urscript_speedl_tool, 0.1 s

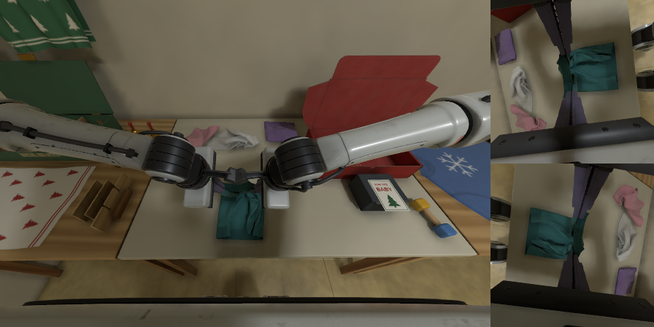R 40 425 259, -16 91 37, 1 -38 93, 2. L -76 424 259, 14 92 37, -1 37 -93, 2. Base. Head 0 50. Camera 550, 0 77 64, 100 0 0

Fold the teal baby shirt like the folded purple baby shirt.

speedl(in_tool([-0.002, -0.099, 0.028, 0.13, 0.00, 0.03]), a=5) # right
rq_move(246) # right
speedl(in_tool([-0.006, 0.098, 0.020, -0.14, 0.00, -0.03]), a=5) # left
rq_move(253) # left
set_base([0.000, 0.000, 0.00])
set_head([0.00, 0.00])
